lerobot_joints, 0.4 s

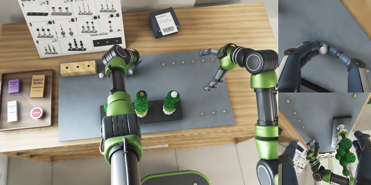R joints -1 11 101 23 -69 -167, 595 -101 206, 0 50 -86, -100 1 0, 126, tips 0 -74 145, 12 73 146, -12 73 147. L joints 2 40 31 41 -54 104, 705 185 33, 0 0 -100, 58 -81 -1, 22, tips 0 20 145, 12 -18 147, -12 -20 146. Torso joints 706. Camera 230 193 1082, 33 -3 -94, -11 -99 -1
{"right_j1.pos": -1.0, "right_j2.pos": 11.0, "right_j3.pos": 101.0, "right_j4.pos": 23.5, "right_j5.pos": -69.1, "right_j6.pos": -167.2, "right_grip.pos": 100, "right_thumb_x.pos": 0.0, "right_thumb_y.pos": -73.9, "right_thumb_z.pos": 145.4, "right_index_x.pos": 11.5, "right_index_y.pos": 73.0, "right_index_z.pos": 146.3, "right_middle_x.pos": -11.5, "right_middle_y.pos": 72.5, "right_middle_z.pos": 146.5, "left_j1.pos": 2.1, "left_j2.pos": 40.0, "left_j3.pos": 31.0, "left_j4.pos": 41.1, "left_j5.pos": -54.0, "left_j6.pos": 103.8, "left_grip.pos": 17, "left_thumb_x.pos": 0.0, "left_thumb_y.pos": 19.7, "left_thumb_z.pos": 145.3, "left_index_x.pos": 11.5, "left_index_y.pos": -18.5, "left_index_z.pos": 146.7, "left_middle_x.pos": -11.5, "left_middle_y.pos": -20.1, "left_middle_z.pos": 146.2, "t1.pos": 706.4}

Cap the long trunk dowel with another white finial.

{"right_j1.pos": -1.0, "right_j2.pos": 11.0, "right_j3.pos": 101.0, "right_j4.pos": 23.5, "right_j5.pos": -69.1, "right_j6.pos": -167.2, "right_grip.pos": 100, "right_thumb_x.pos": 0.0, "right_thumb_y.pos": -73.0, "right_thumb_z.pos": 145.6, "right_index_x.pos": 11.5, "right_index_y.pos": 72.9, "right_index_z.pos": 146.4, "right_middle_x.pos": -11.5, "right_middle_y.pos": 72.9, "right_middle_z.pos": 146.4, "left_j1.pos": 2.1, "left_j2.pos": 40.0, "left_j3.pos": 30.9, "left_j4.pos": 41.1, "left_j5.pos": -54.0, "left_j6.pos": 103.8, "left_grip.pos": 8, "left_thumb_x.pos": 0.0, "left_thumb_y.pos": 13.3, "left_thumb_z.pos": 145.2, "left_index_x.pos": 11.5, "left_index_y.pos": -10.7, "left_index_z.pos": 146.8, "left_middle_x.pos": -11.5, "left_middle_y.pos": -13.9, "left_middle_z.pos": 146.2, "t1.pos": 706.4}
